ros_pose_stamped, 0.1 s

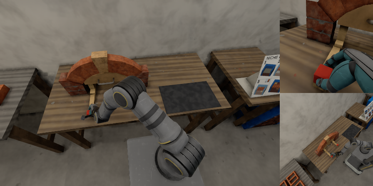R 409 423 39, 1 58 -81, 100 -1 1, 26, tips 12 22 104, 16 60 106, 3 61 105. Base. Head -8 55. Camera 12 150 771, 57 -8 -82, -14 -99 0
pose: {position: {x: 0.4088, y: 0.4227, z: 0.0388}, orientation: {x: -0.675, y: -0.672, z: -0.219, w: 0.212}}
gripper: {position: 0.0257}
thumb: {thumb_x: 0.0115, thumb_y: 0.0221, thumb_z: 0.1039}
index: {index_x: 0.0163, index_y: 0.0602, index_z: 0.1056}
middle: {middle_x: 0.0032, middle_y: 0.0607, middle_z: 0.1054}
base: {forward: 0.0000, left: 0.0000, turn_left: 0.000}
head: {pan: -0.141, tilt: 0.960}

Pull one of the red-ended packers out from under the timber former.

pose: {position: {x: 0.3788, y: 0.4238, z: 0.0379}, orientation: {x: -0.674, y: -0.673, z: -0.215, w: 0.215}}
gripper: {position: 0.0107}
thumb: {thumb_x: 0.0155, thumb_y: 0.0521, thumb_z: 0.0919}
index: {index_x: 0.0166, index_y: 0.0354, index_z: 0.0967}
middle: {middle_x: 0.0038, middle_y: 0.0460, middle_z: 0.1001}
